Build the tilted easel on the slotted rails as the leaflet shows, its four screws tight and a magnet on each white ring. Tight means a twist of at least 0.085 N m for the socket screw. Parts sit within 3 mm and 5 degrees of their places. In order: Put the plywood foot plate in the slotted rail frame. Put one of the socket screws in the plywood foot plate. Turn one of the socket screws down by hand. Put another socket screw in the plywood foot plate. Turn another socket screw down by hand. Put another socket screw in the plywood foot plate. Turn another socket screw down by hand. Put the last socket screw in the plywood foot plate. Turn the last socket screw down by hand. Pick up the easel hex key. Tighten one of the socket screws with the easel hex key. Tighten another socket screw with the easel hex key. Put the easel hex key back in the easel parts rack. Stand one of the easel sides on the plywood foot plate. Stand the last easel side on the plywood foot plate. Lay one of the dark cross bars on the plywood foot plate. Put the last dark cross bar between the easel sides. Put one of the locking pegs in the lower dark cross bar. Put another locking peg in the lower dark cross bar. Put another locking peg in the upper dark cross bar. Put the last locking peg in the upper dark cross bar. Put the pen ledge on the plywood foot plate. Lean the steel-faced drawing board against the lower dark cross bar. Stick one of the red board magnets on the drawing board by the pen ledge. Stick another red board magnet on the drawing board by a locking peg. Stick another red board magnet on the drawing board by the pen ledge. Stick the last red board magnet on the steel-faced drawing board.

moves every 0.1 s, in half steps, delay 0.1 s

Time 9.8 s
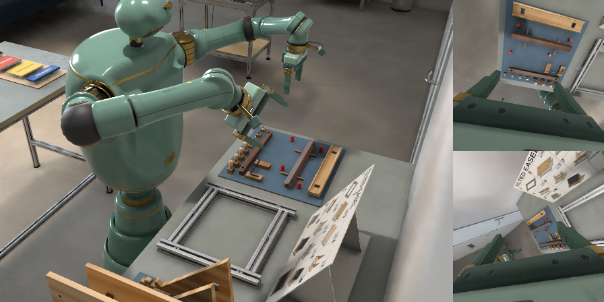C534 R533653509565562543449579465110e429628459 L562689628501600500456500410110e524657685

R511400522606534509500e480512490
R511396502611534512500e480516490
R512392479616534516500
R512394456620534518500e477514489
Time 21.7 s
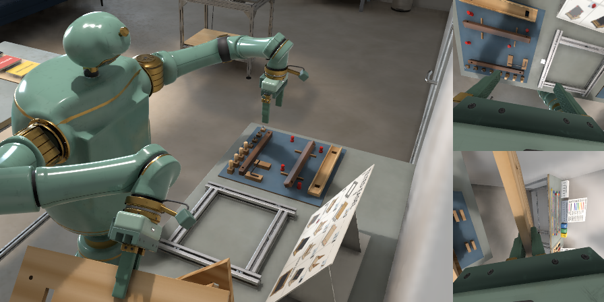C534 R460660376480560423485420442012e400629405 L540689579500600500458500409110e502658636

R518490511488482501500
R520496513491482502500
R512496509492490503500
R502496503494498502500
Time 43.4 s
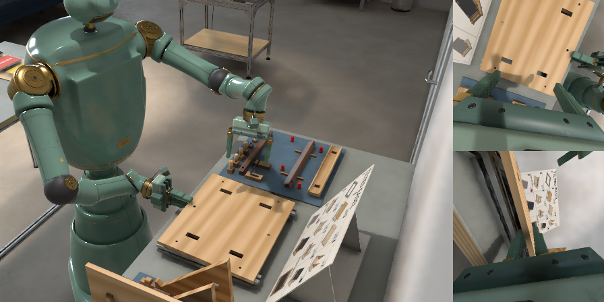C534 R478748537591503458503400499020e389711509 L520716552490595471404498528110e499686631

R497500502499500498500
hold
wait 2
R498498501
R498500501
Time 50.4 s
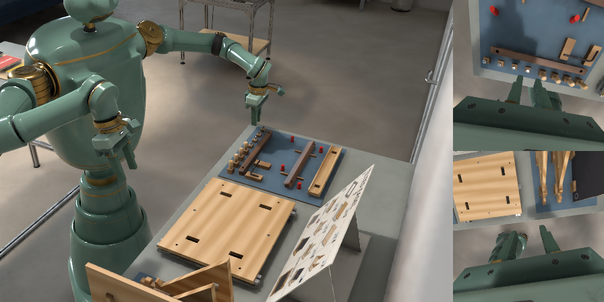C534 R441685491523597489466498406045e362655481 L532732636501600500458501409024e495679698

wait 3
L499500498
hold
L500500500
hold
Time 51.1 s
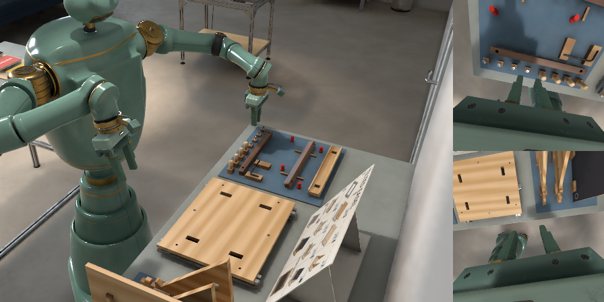C534 R442685491523597489466498406045e362655481 L532732636501600500458501409024e495679698

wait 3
L498500504 B501499500
L498500507 B502498500
L499498508 B503498499
L497498510 B503497499
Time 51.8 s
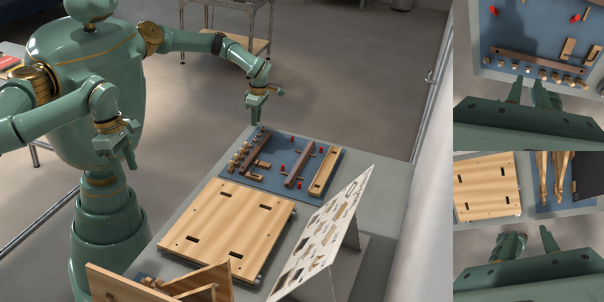C534 R442685490524597489466498406045e362655481 L532732636501600500458501409024e495679698

L497500512 B504496499
L495500516 B505495499
L496498518500498500500 B505495499
L496498518 B506494499
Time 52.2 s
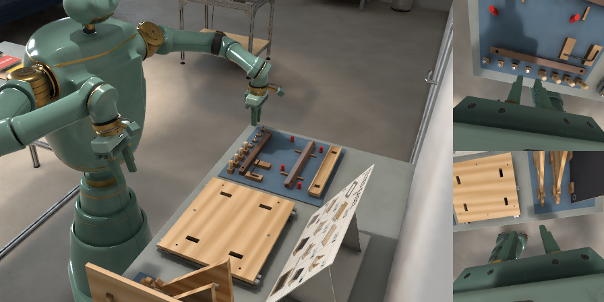C534 R442685488523597489465498406045e362655479 L532732636501600500458501409024e495677698

L495498521 B507494499
L495500524 B507493499
L495500526 B508492499
L493498528 B509492498
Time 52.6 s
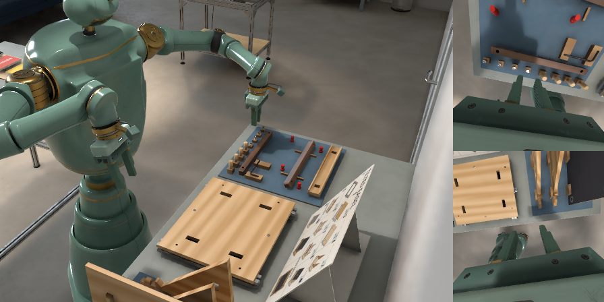C534 R442685484523597489465498406045e362655475 L532732636501600500458501409024e494675697

L493500528 B509492498
L494500529 B510491498
L492498533500498500500 B510490498
L492498533 B510490498
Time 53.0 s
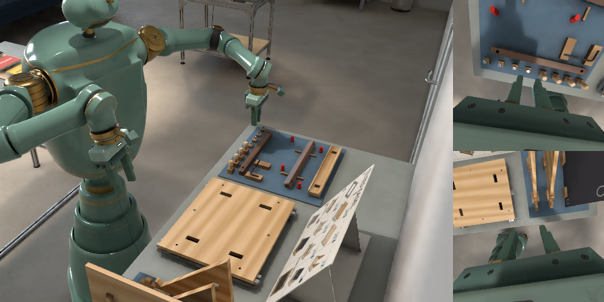C534 R443685478523597489464498407045e363655470 L532732636501600500458501409024e492671696

L492500533 B511490498
L492500536 B512489498
L493500538 B512489498
L492498536501498502500 B512489498
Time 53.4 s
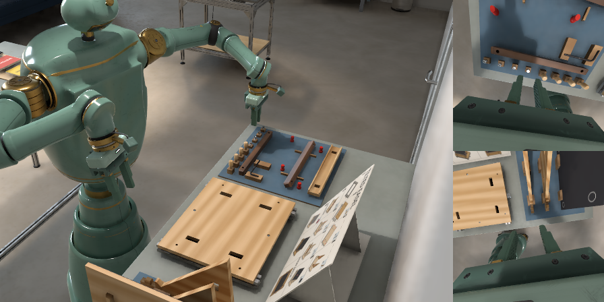C534 R443685471523597489464498407045e363655464 L532732636501600500458501409024e490666694

L490498537 B512488498
L491500539 B512488498
L491500539 B513488497
L493498540 B513488497
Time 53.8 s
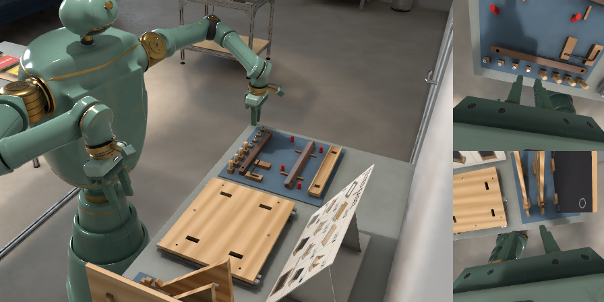C534 R443685465523597489463498407045e363655457 L532732636500600501458501409024e488659691

L491498542500498500500 B513488498
L490498540 B512488498
L490498540 B513488497
L491500539 B513488497
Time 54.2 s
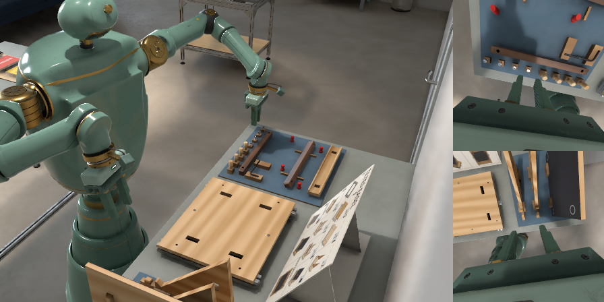C534 R444685456523597488463498407045e364655450 L532732636501600501458501409024e486652686

L491500539500498500500 B513488498
L491500539 B512488498
L490498540 B512488498
L491498539 B512489498
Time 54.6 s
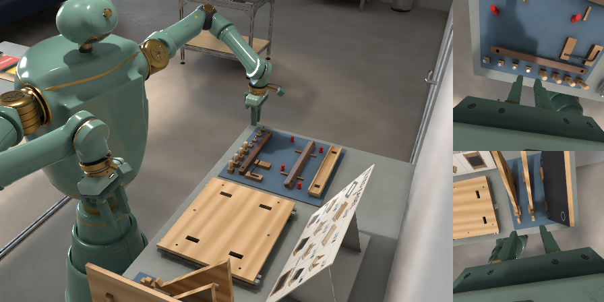C534 R444685448523597488462498408045e364655443 L532732636501600500458501409024e483645680

L492498536 B512489498
L493500535 B511489497
L493500535500498500500 B511489498
L492498533 B511490498
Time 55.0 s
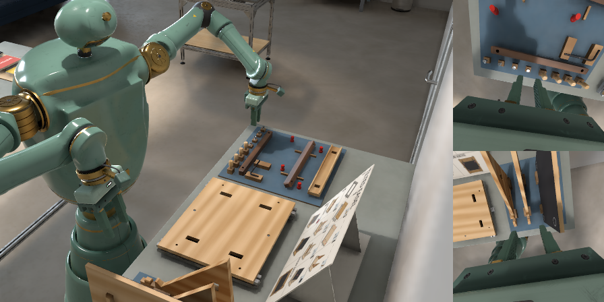C534 R444685441523597488461498408045e364655436 L532732636501600501458501409024e481641674

L492498533 B511490498
L495500531 B510491498
L494500529 B509491498
L493498528 B508492498
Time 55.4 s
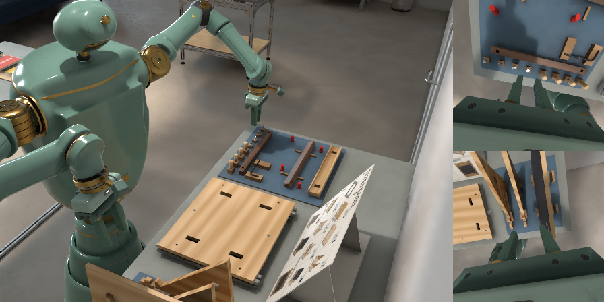C534 R444685435523597488461498408045e364655430 L532732636501600500458501409024e480638668

L492498526500498500500 B508492499
L495500524 B508493499
L495500521 B507494499
L497500520 B506494499
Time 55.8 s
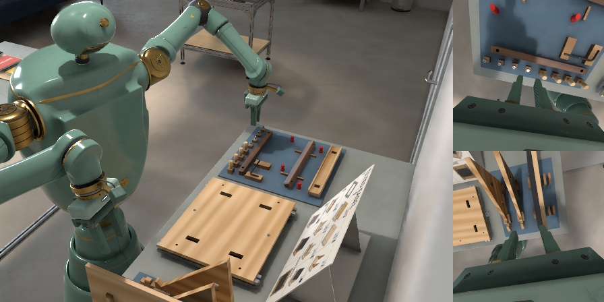C534 R444685430523597488460498408045e364655425 L532732636501600500458501409024e479636664

L494500519 B506494499
L495498516 B505495499
L497498512 B504496499
L498500511 B503497499
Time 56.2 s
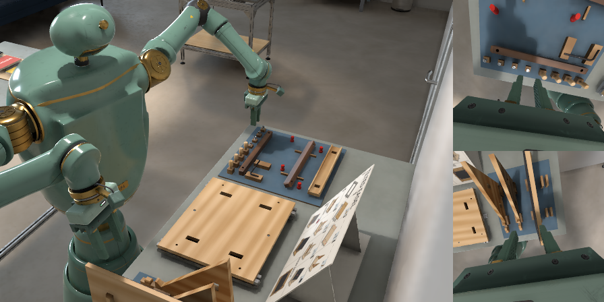C534 R444685427523597488460498408045e364655422 L532732636501600500458501409024e478635661

L497500510 B503498499
L498500507 B502498500
hold
hold
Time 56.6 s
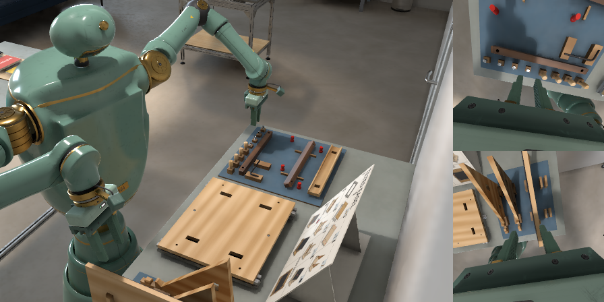C534 R445685425523597488460498408045e364655421 L532732636501600500458501409024e477634659

hold
hold
hold
hold
L498498501
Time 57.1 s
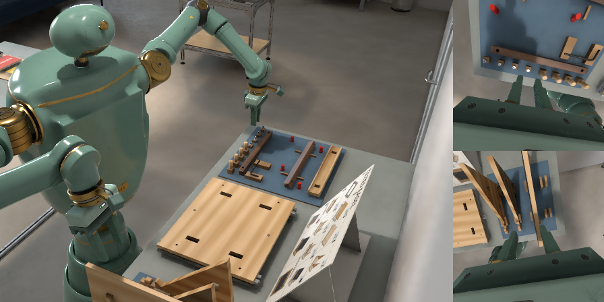C534 R444685425523597488460498408045e364655420 L532732636501600500458501409024e477634659

hold
hold
L500500500
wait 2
L498514501
L496532501
L493548500
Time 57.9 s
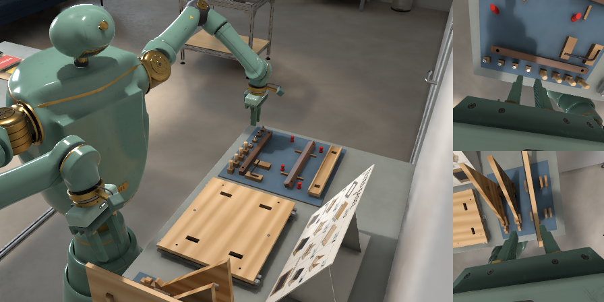C534 R444685425523597488460498408045e364655420 L532733637501600500458501409024e478635659

L491558502
L491562504
L491562504
L494548502
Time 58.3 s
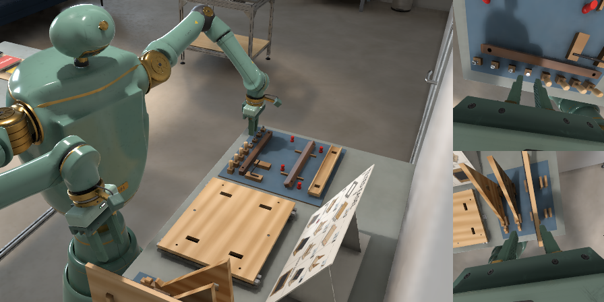C534 R444685425523597488460498408045e364655420 L530745637500600500458500409024e482640658

L497534502
L498524501
L500520500
L500516500
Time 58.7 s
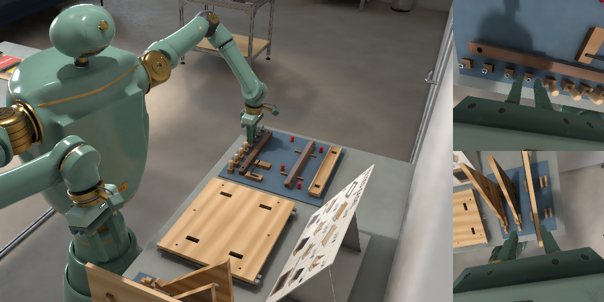C534 R444685425523597488460498408045e364655420 L529753637501600500458500409024e485644658

L498510501
hold
L500502500
L500500500
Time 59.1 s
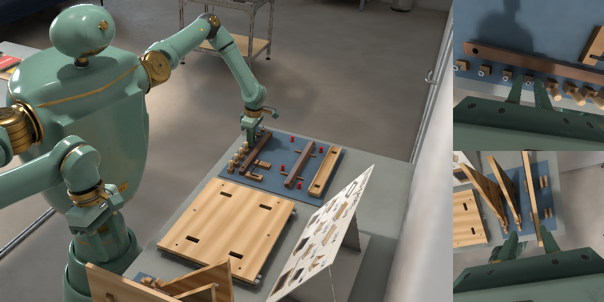C534 R444685425523597488460498408045e364655420 L529756637501600500458501409024e486646657

hold
L500498500500500500495
hold
L500500500500500500495
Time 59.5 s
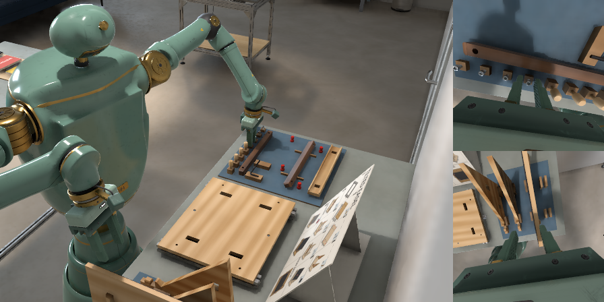C534 R444685425523597488460498408045e364655420 L529756637501600500458501409024e486646657

L498500501500500500495
L498500501500500500495
L500498500500500500496
L499500498500500500496
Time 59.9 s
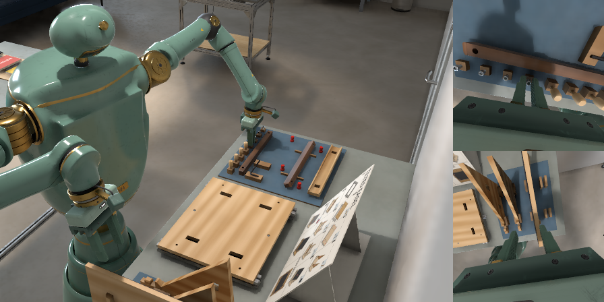C534 R444685425523597488460498408045e364655420 L529756637501600500458501409012e486646657

hold
L498500501500500500497
hold
hold
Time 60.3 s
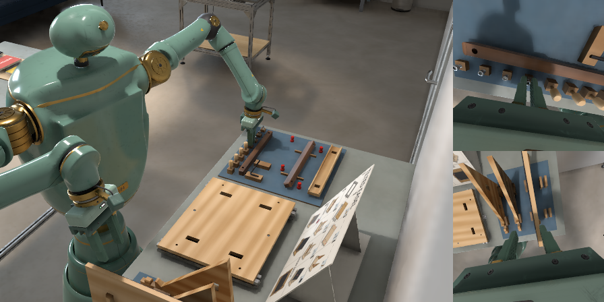C534 R444685425523597488460498408045e364655420 L529756637501600500458501409009e486646657

hold
L500486500
L500472500
L500460500
L501452502
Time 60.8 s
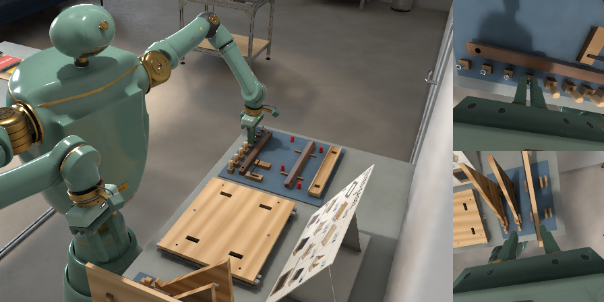C534 R444685425523597488460498408045e364655420 L529753637501600500458501409008e485644658

L501450502
L498452501e476478508
L497464500
L498476501
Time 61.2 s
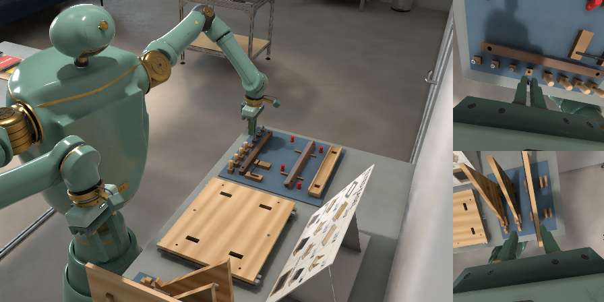C534 R444685425523597488460498408045e364655420 L529743638501600500458501409008e481639659

L498488501
hold
hold
hold
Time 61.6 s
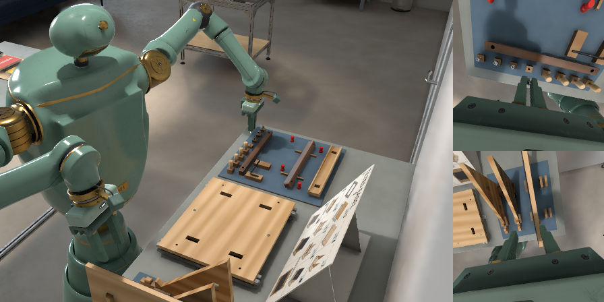C534 R444685425523597488460498408045e364655421 L529740638501600500458501409008e479637659

L503498478
L508494454
L510494430
L512494419
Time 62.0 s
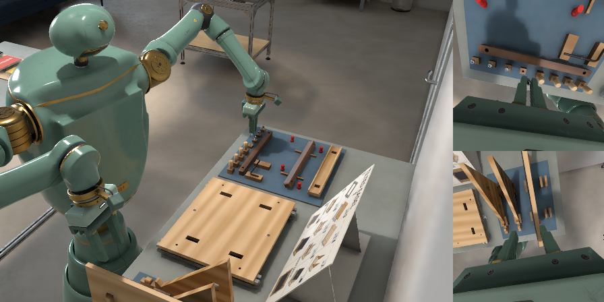C534 R444685425523597488460498408045e364655421 L530739631501600501458501409008e481638659

L513494413
L514492412
L513492413
L516492414
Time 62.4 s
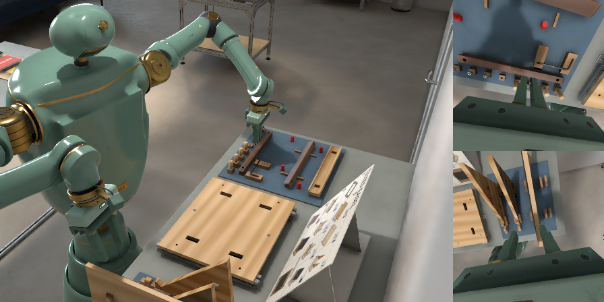C534 R444685425523597488460498408045e364655421 L533738613501600501458501409008e488644656

L518494414
L521494415497502500500
L521502415497508500500
L520508413500512500500
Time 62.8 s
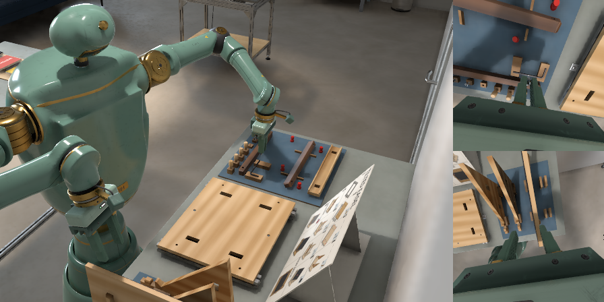C534 R444685425523597488460498408045e364655421 L537737594500600500457500410008e496656651

L520510413500512500500
L522510412499512498500
L520508413499512498500
L518508414500512500500e536550428
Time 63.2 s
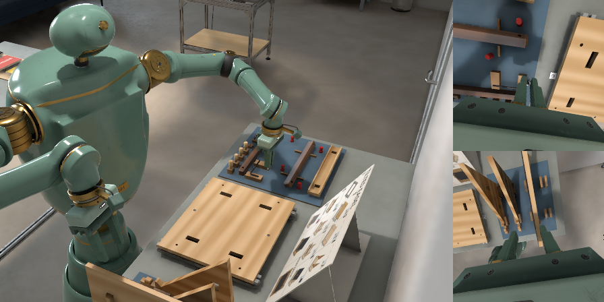C534 R444685425523597488460498408045e364655421 L541739576500600499449500414008e504674640

L520508413500512500500
L520508413499514498500
L518508414499514498500
L518508420499512498500
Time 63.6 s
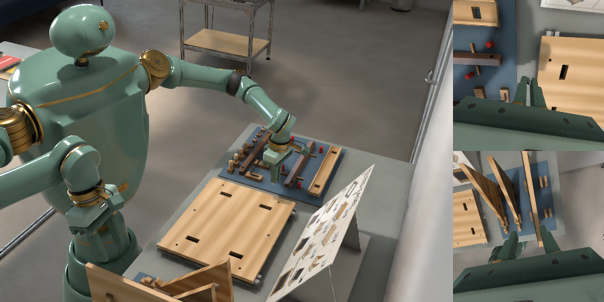C534 R444685425523597488460498408045e364655420 L545741557500600499441499419008e511684624

L515506436499508498500
L511506457499506498500
L503504480
hold
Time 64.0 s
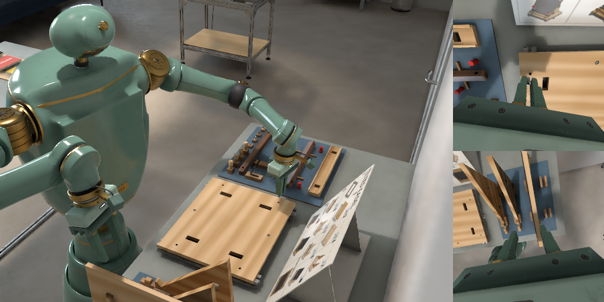C534 R444685425523597488460498408045e364655420 L548742545500600499436499423008e514688610

hold
hold
L500500500
L500504500
L499508498
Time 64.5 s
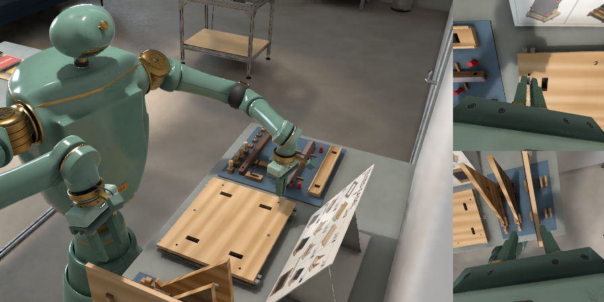C534 R444685425523597488460498408045e364655420 L548742545500600499436499423008e514688610

L499510498
L499512498
L497510500
L497506500
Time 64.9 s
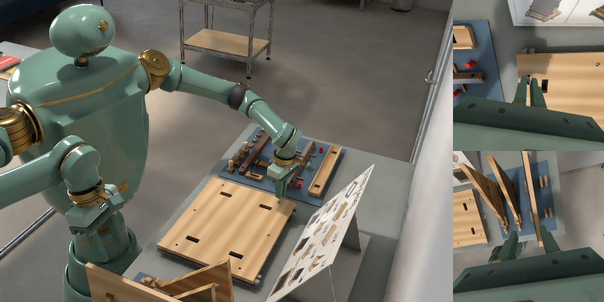C534 R444685425523597488460498408045e364655420 L548745544500600499436499423008e514689609

L497504500
L499506498
hold
L500504500
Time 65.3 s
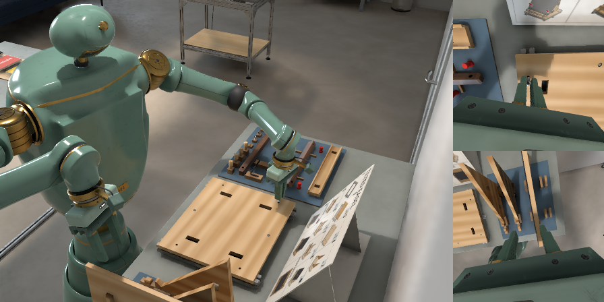C534 R444685425523597488460498408045e364655420 L548746544500600499436499423008e514690609

hold
L498504501
L500504500
L500504500
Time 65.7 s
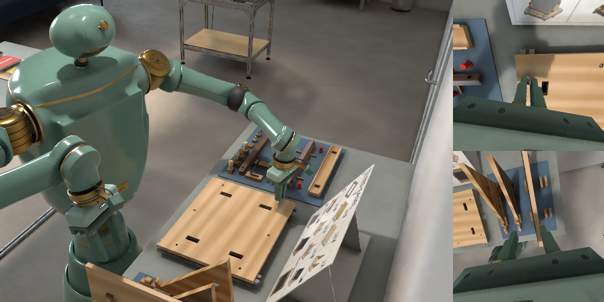C534 R444685425523597488460498408045e364655420 L548747544500600499436499423008e514690609

L498504501
L498504501
L500504500
L500506500
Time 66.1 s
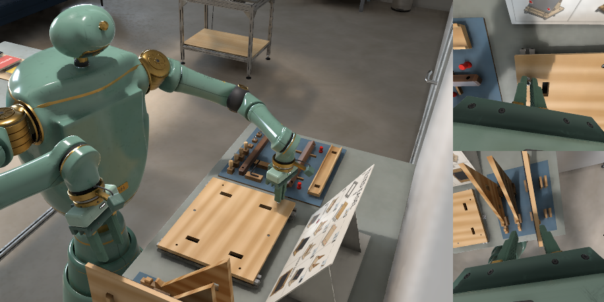C534 R444685425523597488460498408045e364655420 L548748544500600499436499423008e514691609

L500506500
L500506500
L497504500
L497504500
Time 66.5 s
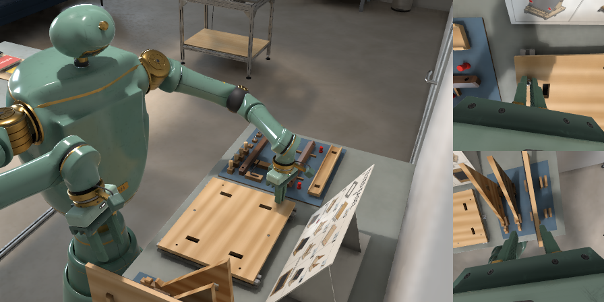C534 R444685425523597488460498408045e364655420 L548750544500600499436499423008e513691608

L497506500
L497506500
L499502498500500500500
L499500498
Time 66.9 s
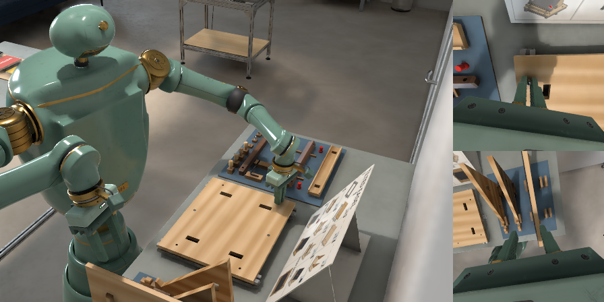C534 R444685425523597488460498408045e364655420 L548751544501600499436500423008e513692608

hold
hold
hold
hold
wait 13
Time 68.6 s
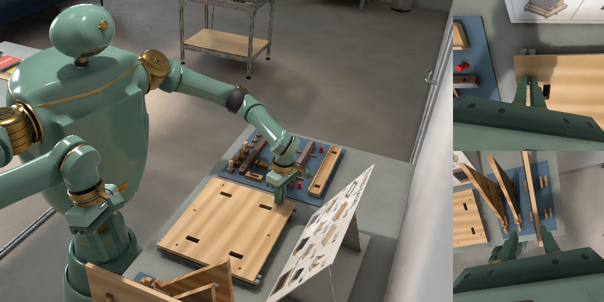C534 R444685425523597488460498408045e364655420 L548751544501600499436500423008e513692608

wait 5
L499500498500508500500
L499500498500520500500
L499500498500528500500
L499500498500532500500
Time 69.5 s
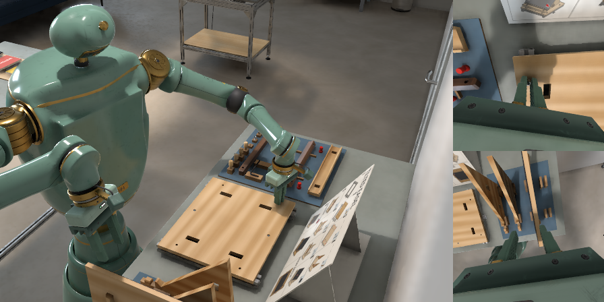C534 R444685425523597488460498408045e364655420 L548751544501600500433500426008e513692608

L499500498500532500500
L499500498500532500500
L499500498500532500500
L499500498497532500500
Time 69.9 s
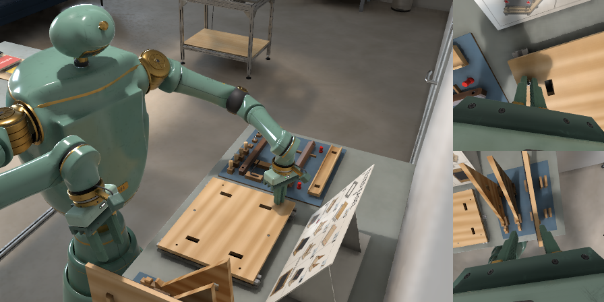C534 R444685425523597488460498408045e364655420 L548751544500600500417500445008e513692608

L500500500497530500500
L500500500500530500500
L500500500500532500500
L500500500500532500500
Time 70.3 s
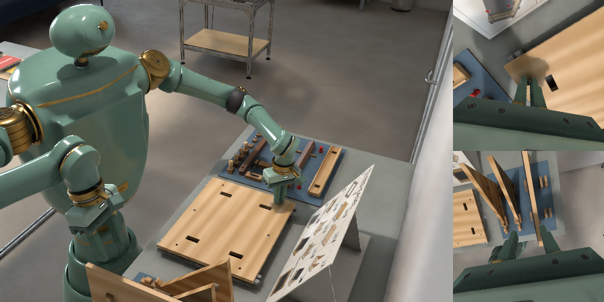C534 R444685425523597488460498408045e364655420 L547751544500600499406500466008e513693608

L499500498500530500500
L499500498500530500500
L500500500500532500500
L499500498500532500500
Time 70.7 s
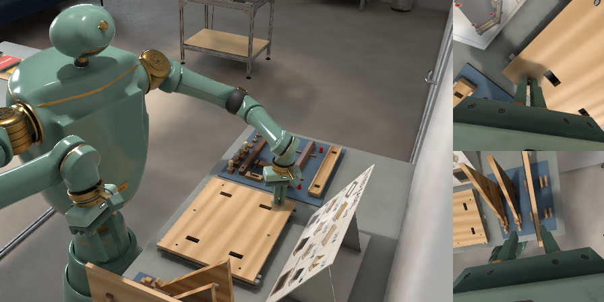C534 R444685425523597488460498408045e364655420 L547751544500600499401500488008e513693608

L499500498499530498500
L499500498499530498500
L499500498500524500500
L499500498500512500500
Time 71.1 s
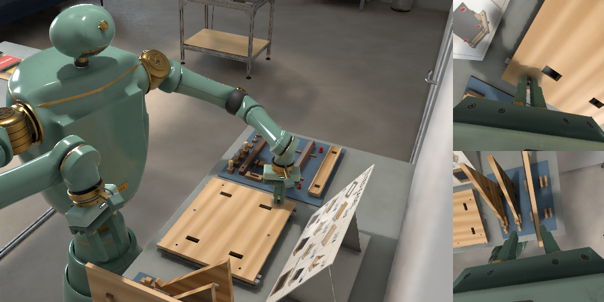C534 R444685425523597488460498408045e364655420 L547751544500600499401500511008e512693608

hold
hold
L499500498500504500500
L499500498500532500500
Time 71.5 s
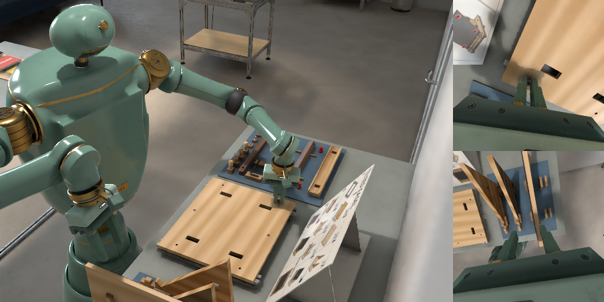C534 R444685425523597488460498408045e364655420 L547751544500600499401500517008e512693608

L499500498500562500500
L499500498500576500500
L499500498498578501500
L499500498497578500500
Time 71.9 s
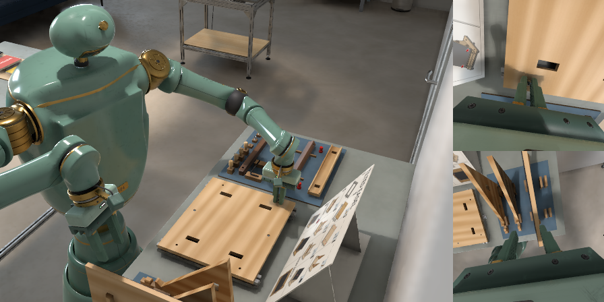C534 R444685425523597488460498408045e364655420 L547751545500600500414500552008e512694608

L499500498499578498500
L500500500499580498500
L500500500500580500500
L500500500500580500500
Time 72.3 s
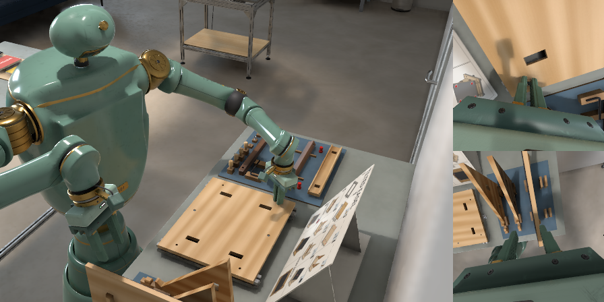C534 R444685425523597488460498408045e364655420 L547751545500600499457501590008e512695608

L500500500500578500500
L500500500499578498500
L500500500499578498500
L500500500500580500500
